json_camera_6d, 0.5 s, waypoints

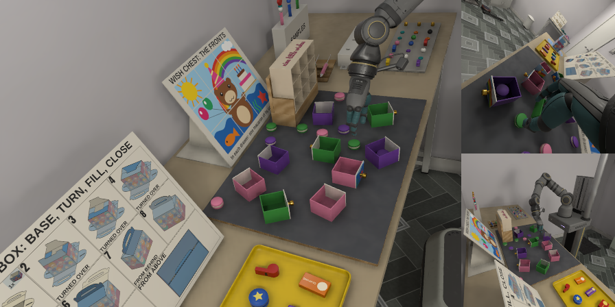R 306 -66 971, 19 77 61, -57 59 -57, 26, tips 12 13 105, 13 66 105, 5 37 62. Base. Camera 677, -19 -77 -61
{"arm": {"position": [0.306, -0.066, 0.971], "rotation": [0.796, 0.238, -0.556, -0.574, 0.590, -0.568], "gripper": 0.026, "thumb": [0.012, 0.013, 0.105], "index": [0.013, 0.066, 0.105], "middle": [0.005, 0.037, 0.062]}, "base": [0.000, 0.000, 0.000]}

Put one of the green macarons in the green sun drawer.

{"arm": {"position": [0.302, -0.057, 0.991], "rotation": [0.777, 0.261, -0.572, -0.600, 0.581, -0.550], "gripper": 0.027, "thumb": [0.012, 0.012, 0.105], "index": [0.013, 0.066, 0.105], "middle": [0.005, 0.037, 0.062]}, "base": [0.000, 0.000, 0.000]}
